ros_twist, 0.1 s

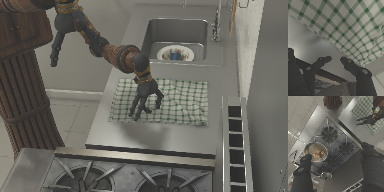R 666 29 583, 0 0 -100, 0 100 0, 126, tips 0 -75 145, 23 74 147, 0 74 147, -23 74 147. L 582 375 102, 22 9 -97, 8 99 10, 23, tips 0 21 145, 23 -103 129, 0 -20 146, -23 -102 130. Camera 1598 -367 1225, -63 43 -64, 59 80 -4

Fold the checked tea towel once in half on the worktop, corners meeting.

right_twist: {linear: {x: 0.000, y: 0.000, z: 0.000}, angular: {x: 0.00, y: 0.00, z: 0.00}}
right_gripper: {position: 0.126}
right_thumb: {thumb_x: 0.000, thumb_y: 0.000, thumb_z: 0.000}
right_index: {index_x: 0.000, index_y: 0.000, index_z: 0.000}
right_middle: {middle_x: 0.000, middle_y: 0.000, middle_z: 0.000}
right_ring: {ring_x: 0.000, ring_y: 0.000, ring_z: 0.000}
left_twist: {linear: {x: -0.112, y: -0.115, z: -0.006}, angular: {x: -0.03, y: 0.11, z: -0.73}}
left_gripper: {position: 0.023}
left_thumb: {thumb_x: 0.000, thumb_y: 0.000, thumb_z: 0.000}
left_index: {index_x: 0.000, index_y: 0.000, index_z: 0.000}
left_middle: {middle_x: 0.000, middle_y: 0.000, middle_z: 0.000}
left_ring: {ring_x: 0.000, ring_y: 0.000, ring_z: 0.000}
